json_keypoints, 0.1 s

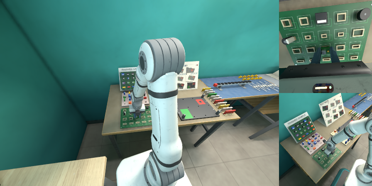R 419 21 838, 1 1 -100, -17 -98 -1, 27. Camera 1 126 1470, 72 -21 -66, -29 -96 0
{"arm": {"points": [418.1, 19.8, 957.7, 423.4, 44.0, 838.0, 415.2, -2.1, 837.4]}}

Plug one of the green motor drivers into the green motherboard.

{"arm": {"points": [417.9, 21.6, 945.9, 420.2, 32.1, 825.9, 416.6, 12.0, 825.8]}}
